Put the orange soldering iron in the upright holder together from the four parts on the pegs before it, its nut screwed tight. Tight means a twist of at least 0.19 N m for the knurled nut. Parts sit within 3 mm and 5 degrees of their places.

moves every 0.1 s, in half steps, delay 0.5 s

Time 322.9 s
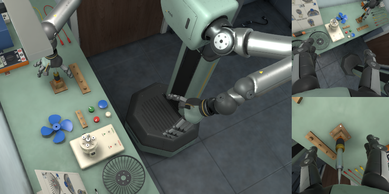C559 R422833473500600501400500507126t500425645i523574647m500573647r477602629e459741532 L550763387433573515502482598126t500576645i523426647m500426647r477426647e664692417

R498498504500452500500t500505499i500490499m500496499
R498500504500450500500t500508500i500496500m500496500
R500498502498450500500t500510500i500496500m500493500
R500498502498450500500t500509500i500494500m500490500
R500498504500450500500t500508500i500491500m500489500
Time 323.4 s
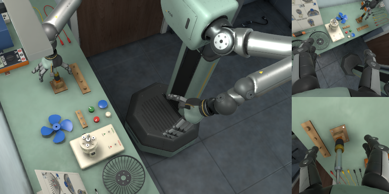C559 R422833472500600500404500471118t500430645i523567647m500566647r477599632e459739532 L550764386433573515502482598126t500576645i523426647m500426647r477426647e664692417

R500500504500450500500t500507500i500495500m500495500
R500500502498450500500t500506500i500494500m500495500e504486492
R500498502498450500500t500506500i500495500m500495500
R500498502500450500500t500507500i500492500m500492500
R500500504500450500500t500508500i500490500m500490500
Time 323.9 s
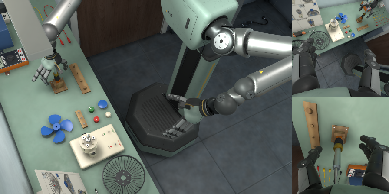C559 R421833472500600501432500426094t500443645i523555646m500555646r477601631e460736531 L550763387433573515502482598126t500576645i523426647m500426647r477426647e664692417

R498498502500450500500t500508500i500489500m500489500
R500498504500450500500t500507500i500490500m500490500
R500500502498450500500t500507500i500490500m500490500e502500496
R500500504498452500500t500507500i500495500m500495500
R500498504500460500500t500508500i500495500m500495500e502508494
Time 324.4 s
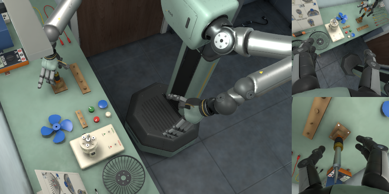C559 R421833472500600500474500403076t500451645i523545646m500545646r477601631e460733529 L550764387433573515502482598126t500576645i523426647m500426647r477426647e664691417

R500496502500470500500t500510500i500495500m500495500
R500500502500480500500t500505500i500495500m500495500
R500500502500488500500t500505500i500496500m500496500
R500498502500494500500t500504499
R502498504498496500500t500511497i500493498m500493498r500499500
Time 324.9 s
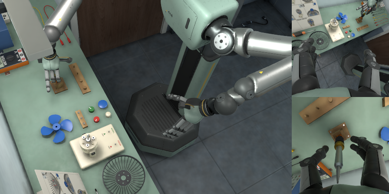C559 R420833472500600500516500401056t500460645i523534646m500534647r477601631e460731529 L550763387433573515502482598126t500576645i523426647m500426647r477426647e664692417

R502498504t500503500i500499500m500499500r500502498
R500498504500500500500t500505500i500497500m500497500r500502498
R500498502t500498501i500503501m500503501r500503498
hold
Rr500504496
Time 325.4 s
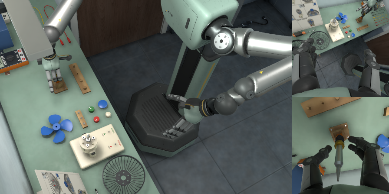C559 R420833472500600500530501405043t500468645i523529646m500528647r477601631e461732528 L550764386433573515502482598126t500576645i523426647m500426647r477426647e664692417

R502498504t500504500i500496500m500496500r500503497
R504496508t500504499i500497499m500497499r500501499
R504496508t500512497i500491498m500491498r500496503
Rt500501500i500499500m500498500r500501500
Rt500503501i500497501m500497501
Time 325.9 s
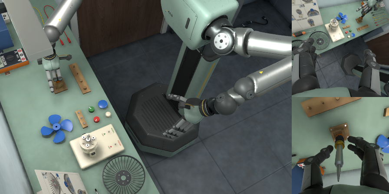C559 R420833472500600500531500405038t500471645i523528646m500528647r477600631e461732529 L550763386433573515502482598126t500576645i523426647m500426647r477426647e664692417

Rt500502501i500498501m500498501
Rt500503501i500496501m500496501
Rt500504500i500495500m500495500
Rt500504500i500495500m500495500
Rt500502500i500495500m500494500
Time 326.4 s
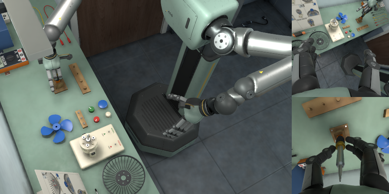C559 R421833473500600500531500405027t500477644i523522646m500522646r477602629e460731530 L550763387433573515502482598126t500576645i523426647m500426647r477426647e664692417

Rt500499500i500495500m500499500
Ri500495500m500500499
R500500504500508500500i500495500
R500500506500524500500i500495500
R500498506500534500500i500495500
R500498506500536500500i500494500
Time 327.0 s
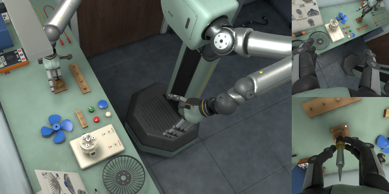C559 R421833473500600500531500405020t500481645i523516647m500518647r477602629e460731530 L550763387433573515502482598126t500576645i523426647m500426647r477426647e664692417

R502498506500536500500t500501500i500496500
R502498506500536500500t500513496i500491496m500490497r500497503
R502500506500534500500t500524489i500483490m500481493r500494505
R500500506500530500500t500525488i500482490m500479492
R502498506500526500500t500520490i500490494m500480492r500494505
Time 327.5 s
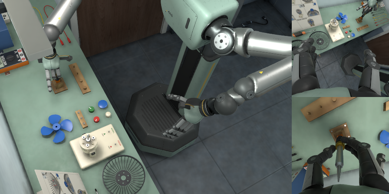C559 R420833473500600500516500401022t500479645i523510647m500518647r477603629e460732530 L550763387433573515502482598126t500576645i523426647m500426647r477426647e664692417

R502498504500526500500t500520491i500493497m500478491r500494505
R502498504500526500500t500520491i500496499m500477491r500493505
R502496504500526500500m500477490r500493505
R502498504500526500500
R502498504500526500500m500476490r500495503
